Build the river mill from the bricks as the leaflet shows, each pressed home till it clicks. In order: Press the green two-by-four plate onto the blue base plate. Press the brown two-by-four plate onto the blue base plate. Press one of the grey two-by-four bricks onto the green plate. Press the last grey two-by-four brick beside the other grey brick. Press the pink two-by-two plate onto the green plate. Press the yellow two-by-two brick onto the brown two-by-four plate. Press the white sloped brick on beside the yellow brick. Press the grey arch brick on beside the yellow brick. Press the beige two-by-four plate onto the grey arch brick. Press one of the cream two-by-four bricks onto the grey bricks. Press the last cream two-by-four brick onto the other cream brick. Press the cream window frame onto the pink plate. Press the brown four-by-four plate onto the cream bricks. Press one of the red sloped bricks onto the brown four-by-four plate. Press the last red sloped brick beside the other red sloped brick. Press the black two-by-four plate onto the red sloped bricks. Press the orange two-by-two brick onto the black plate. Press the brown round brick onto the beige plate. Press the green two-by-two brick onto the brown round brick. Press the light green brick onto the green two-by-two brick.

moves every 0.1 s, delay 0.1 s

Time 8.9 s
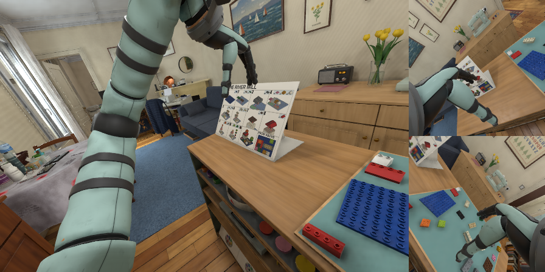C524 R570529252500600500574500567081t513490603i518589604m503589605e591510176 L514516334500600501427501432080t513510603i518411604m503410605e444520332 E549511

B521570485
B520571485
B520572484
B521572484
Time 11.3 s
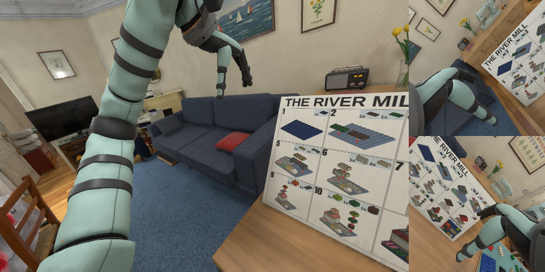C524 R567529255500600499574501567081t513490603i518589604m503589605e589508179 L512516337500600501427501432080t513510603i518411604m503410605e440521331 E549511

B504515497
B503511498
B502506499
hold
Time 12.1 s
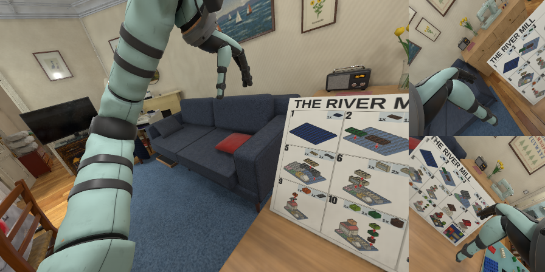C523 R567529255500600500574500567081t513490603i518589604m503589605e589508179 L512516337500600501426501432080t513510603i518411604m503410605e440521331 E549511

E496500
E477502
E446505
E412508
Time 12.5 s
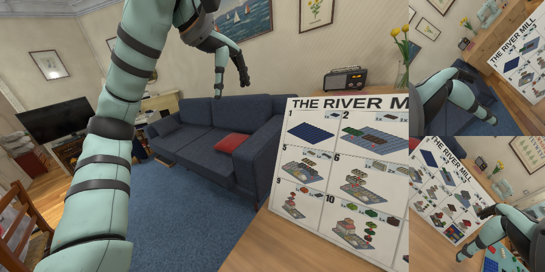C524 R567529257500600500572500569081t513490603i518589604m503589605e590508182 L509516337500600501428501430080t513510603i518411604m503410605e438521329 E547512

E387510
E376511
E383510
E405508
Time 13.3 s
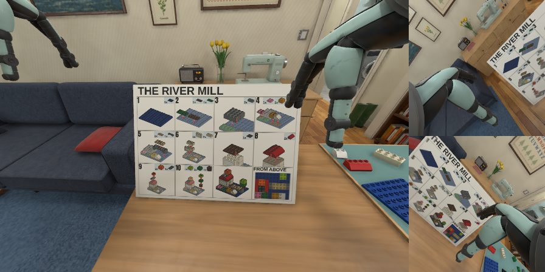C534 R531526296500600500507500600081t513490603i518589604m503589605e599505256 L435513317500600501494501400080t513510603i518411604m503410605e387518263 E504515

hold
hold
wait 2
B500497500
B500490500
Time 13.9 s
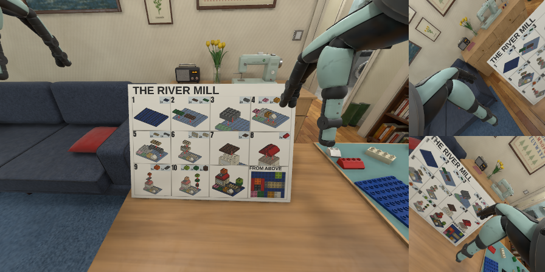C534 R531526296500600500506500600081t513490603i518589604m503589605e599505257 L434513316500600501495501400080t513510603i518411604m503410605e387518262 E503515

B499482501
B499475501
B499468500
B498461500
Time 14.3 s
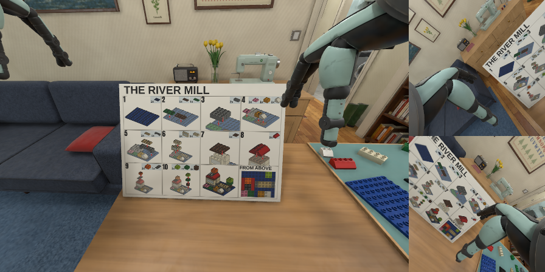C534 R531526296500600500506500600081t513490603i518589604m503589605e598505257 L434513316500600501495501400080t513510603i518411604m503410605e386517262 E503515

B498455501
B498449502
B497444502
B497440501
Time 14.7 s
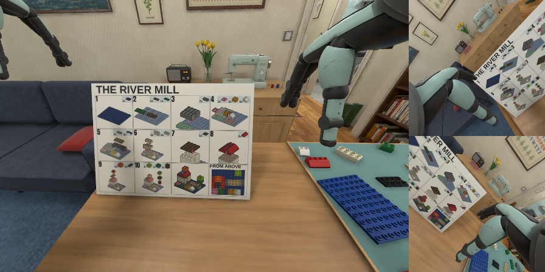C534 R531526296500600500506500600081t513490603i518589604m503589605e600505257 L434513316500600501495501400080t513510603i518411604m503410605e388518262 E503515

B497436501
B497433501
B497431501
B497429502
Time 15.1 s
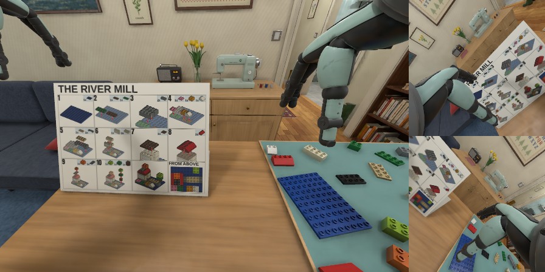C534 R531526296500600500506500600081t513490603i518589604m503589605e596505258 L434513316500600501495501400080t513510603i518411604m503410605e383518262 E503515

B497429502
B497430501
B497432501
B497434502
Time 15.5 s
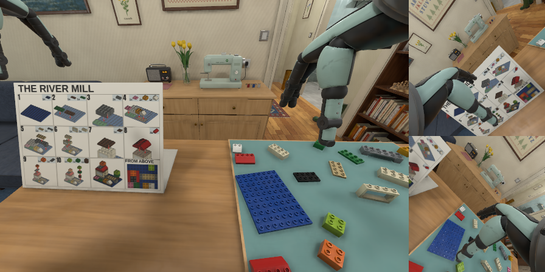C534 R531526296500600500506500600081t513490603i518589604m503589605e595505258 L434513316499600501495501400080t513510603i518411604m503410605e382518262 E503515

B498436502
B498440501
B498445501
B498450501
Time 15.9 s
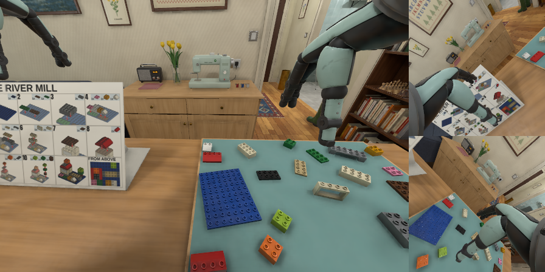C534 R531526296500600500506500600081t513490603i518589604m503589605e595505258 L434513316499600501495501400080t513510603i518411604m503410605e383518262 E503515

B498456501
B498463501
B498469501
B499476500
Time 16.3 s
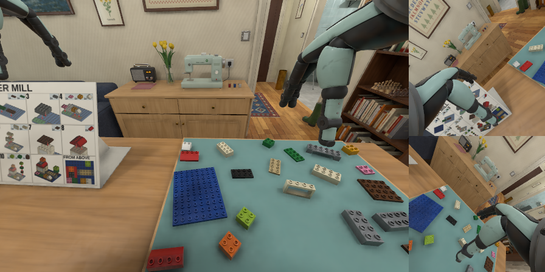C534 R531526296500600500506500600081t513490603i518589604m503589605e597505258 L434512316499600501495501400080t513510603i518411604m503410605e384518262 E503515

B500484500
B500492500
hold
hold
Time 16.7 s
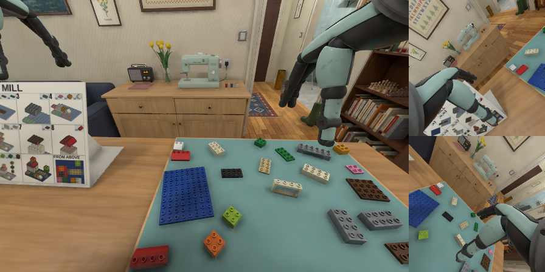C535 R531526296500600499506501600081t513490603i518589604m503589605e598505257 L433513316499600501495501400080t513510603i518411604m503410605e385518261 E503515

hold
hold
hold
hold
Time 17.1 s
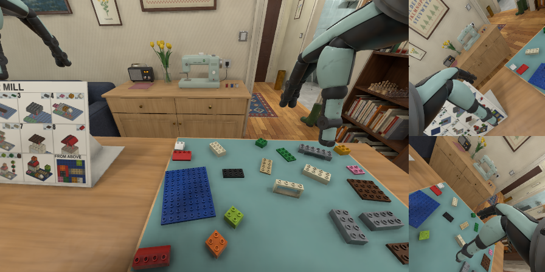C534 R531526296500600500506500600081t513490603i518589604m503589605e599505257 L434513316500600501495501400080t513510603i518411604m503410605e387518262 E503515

hold
hold
E495508
E480529
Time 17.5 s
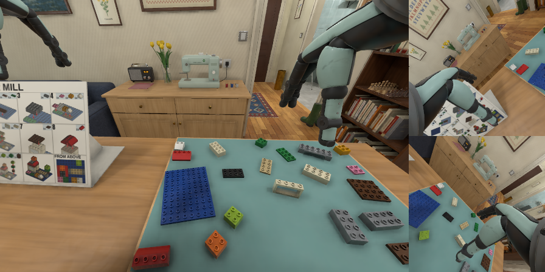C535 R531526296500600500506500600081t513490603i518589604m503589605e599505257 L434513316500600501495501400080t513510603i518411604m503410605e387518261 E503516

E463552
E455563
E463552
hold
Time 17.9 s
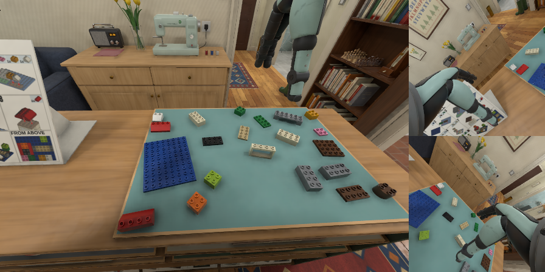C546 R521523301500600500492500600081t513490603i518589604m503589605e594502272 L422509307499600501509501400080t513510603i518411604m503410605e383514247 E494527

hold
hold
hold
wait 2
R501499499
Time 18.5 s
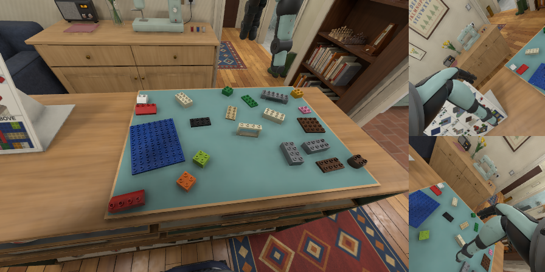C550 R518521303500600500487500599081t513490603i518589604m503589605e592500277 L418508304499600501514501401080t513510603i518411604m503410605e382513242 E491532

R503501502t500505501i500495501m500495500
R505505507500499500500
R507509513t500504501i500495501m500495500
R510512517500498500500t500504501m500499500
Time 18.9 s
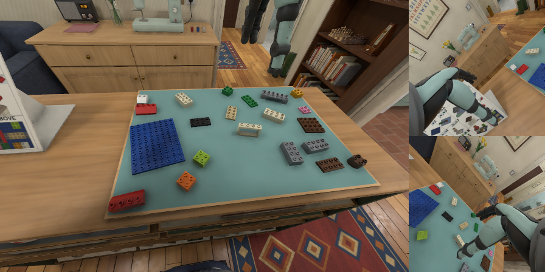C550 R519523304500600499486501599080t513493604i518585605m503586605e593502278 L418508304499600501514501401080t513510603i518411604m503410605e382513242 E491532

R513516522500497500500t500509501i500495501m500498500
R515520527500497500500t500502500i500499500m500499500
R516522529501497500500t500505501i500497501m500497500
R517522530501497500500t500496499i500502499m500499500
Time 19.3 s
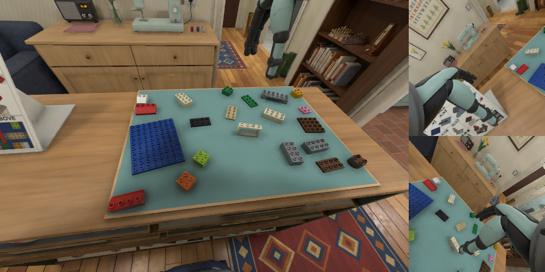C550 R524532316500600499482501598071t513499605i518581606m503584605e598508279 L418508304499600501514501401080t513510603i518411604m503410605e382513242 E491532

R517522530500497500500
R516522530500497500500
R515523530501497501500
R515524530501497501500
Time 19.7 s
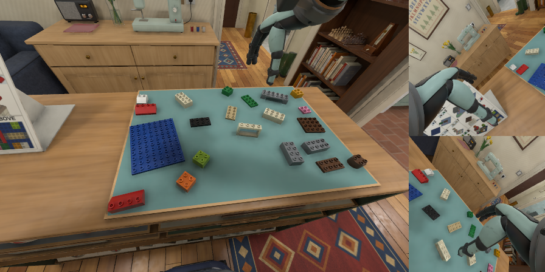C550 R531542330500600499477501597074t513496604i518583605m503583605e603516280 L418508304499600501514501401080t513510603i518411604m503410605e382513242 E491532

R515523530501497500500
R516522529501497500500
R516523529501497500500
R516524529501497500500
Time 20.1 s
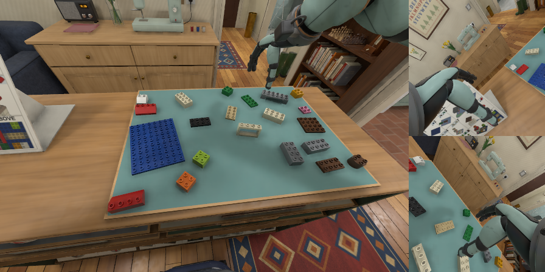C550 R537552342500600499473501596074t513496604i518583605m503583605e606523281 L418508304499600501514501401080t513510603i518411604m503410605e382513242 E491532

R515525530500496500500
R514526529500496500500
R510527524501495500500
R506526517501494500500
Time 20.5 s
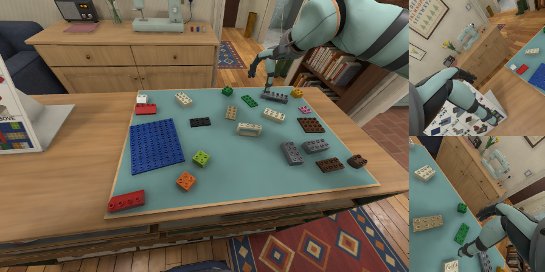C550 R545565357500600499467501594074t513496604i518583605m503583605e606529284 L418508304499600501514501401080t513510603i518411604m503410605e382513242 E491532

R504523512501494500500e497510506
R502520508501495500500e495496503
R500515506500496500500e493486502
R500508504501497500500e491482501 Le501500503
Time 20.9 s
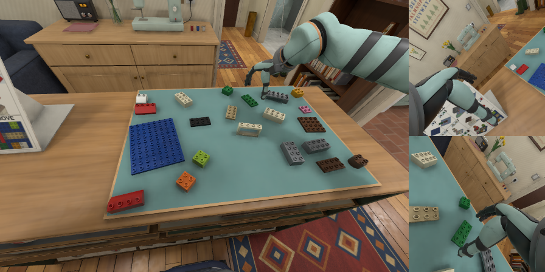C550 R546576362500600499459501591074t513496604i518583605m503583605e605533286 L418508304499600501514501401080t513510603i518411604m503410605e382513241 E491532

R501506502e493489502
R501501501
Re495496501
hold
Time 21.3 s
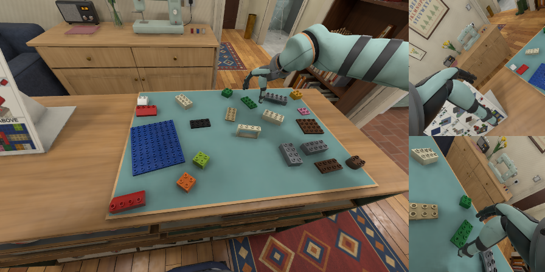C550 R546579364501600500457500590074t513496604i518583605m503583605e603528286 L418509304499600501514501401080t513510603i518411604m503410605e382513242 E491532

hold
hold
hold
hold
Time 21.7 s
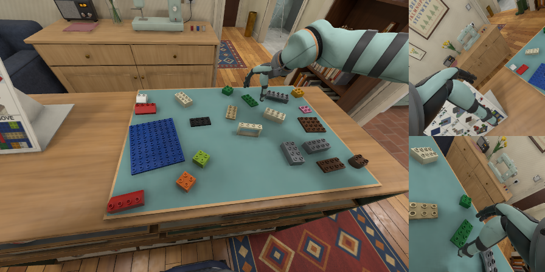C551 R546578363501600500457500590074t513496604i518583605m503583605e603525285 L419507304499600501514501401080t513510603i518411604m503410605e382512241 E491532

hold
R499498498
hold
R500497498
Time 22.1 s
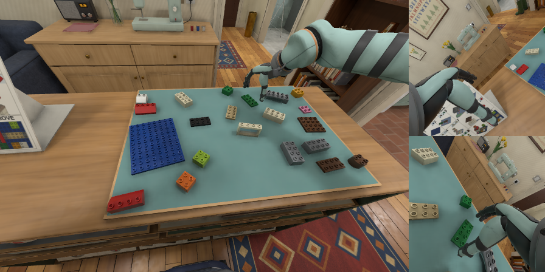C550 R546578363501600500457500590074t513496604i518583605m503583605e603525285 L418507304499600501514501401080t513510603i518411604m503410605e382512242 E491532

hold
hold
R500502499
R500506499
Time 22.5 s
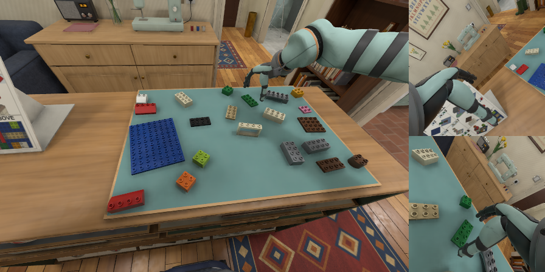C550 R546577363500600500457500590074t513496604i518583605m503583605e603525285 L418507304499600501514501401080t513510603i518411604m503410605e382512242 E491532

R499509499
R498512499
R498510499
R499507499
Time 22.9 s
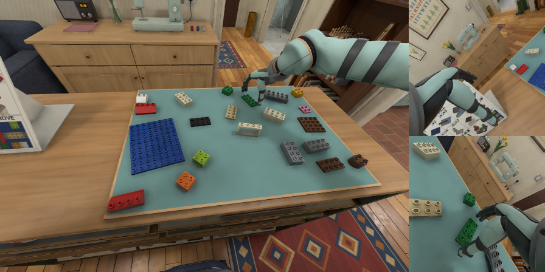C550 R545583363501600500457501590074t513496604i518583605m503583605e603527286 L418507304499600501514501401080t513510603i518411604m503410605e382512242 E491532

R500504499
R500502499
hold
hold
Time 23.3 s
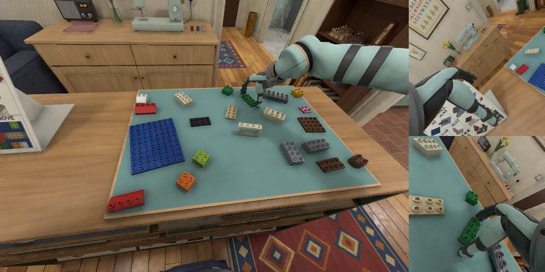C550 R545585363501600500457500590074t513496604i518583605m503583605e602528286 L418507304499600501514501401080t513510603i518411604m503410605e382512242 E491532

hold
hold
hold
R501498499
R501498500
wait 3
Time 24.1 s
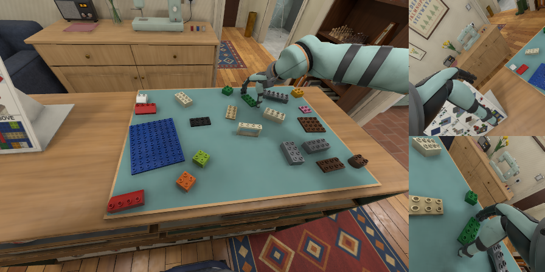C550 R546585364501600500457500590074t513496604i518583605m503583605e602528287 L418507304499600501514501401080t513510603i518411604m503410605e382512242 E491532

R500500499
R500501499
R500501499
hold
R500499499
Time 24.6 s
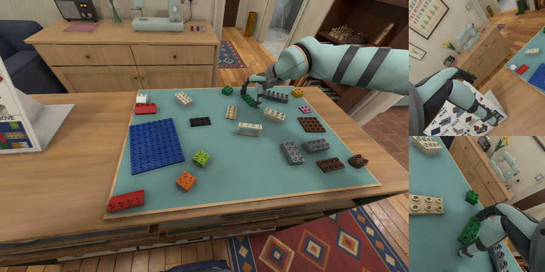C550 R545586364501600500457500590074t513496604i518583605m503583605e602528287 L418507304499600501514501401080t513510603i518411604m503410605e382512242 E491532

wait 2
Rt500506500i500494500m500495500
hold
Ri500494500m500495500
Rt500505500i500494500m500495500
Rt500506500i500494500m500495500
